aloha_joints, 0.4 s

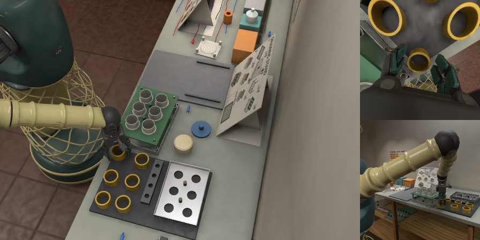R joints 126 39 42 110 -69 -60 90, 703 -206 62, 0 1 -100, -59 -80 0, 70. Torso joints 605. Camera 1346 -692 1354, -33 48 -82, 83 56 -1
[2.198, 0.681, 0.733, 1.923, -1.211, -1.054, 1.578, 0.63, 0.605]

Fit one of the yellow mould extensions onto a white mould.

[2.175, 0.679, 0.731, 1.923, -1.232, -1.037, 1.590, 0.63, 0.606]
